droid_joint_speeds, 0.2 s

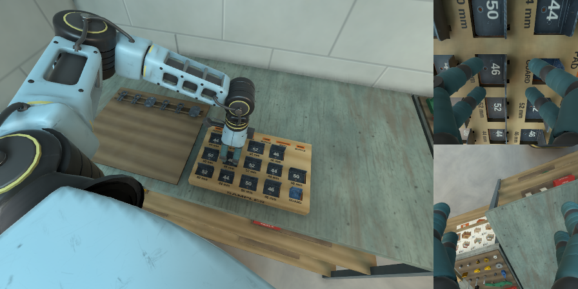R joints 104 91 -75 123 107 -114 -54, 332 -371 323, 0 0 -100, 0 100 0, 112, tips 19 -66 131, 19 66 131, -19 66 131, -19 -66 131. L joints 91 52 -113 113 -98 70 81, 413 201 59, -2 0 -100, 94 33 -2, 46, tips 18 31 131, 19 -31 131, -19 -31 131, -19 31 131. Torso joints 713. Base. Head 36 56. Camera 110 41 601, 45 33 -83, 59 -81 0

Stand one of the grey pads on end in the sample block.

[0.00, 0.00, 0.00, 0.00, 0.00, 0.00, 0.00, 0.00, 0.000, 0.000, 0.000, 0.000, 0.000, 0.000, 0.000, 0.000, 0.000, 0.000, 0.000, 0.000, 0.02, 0.01, 0.01, 0.02, 0.02, 0.02, 0.00, 0.58, 0.000, 0.000, 0.000, 0.000, 0.000, 0.000, 0.000, 0.000, 0.000, 0.000, 0.000, 0.000, 0.000, 0.000, 0.000, 0.00, 0.00, 0.00]
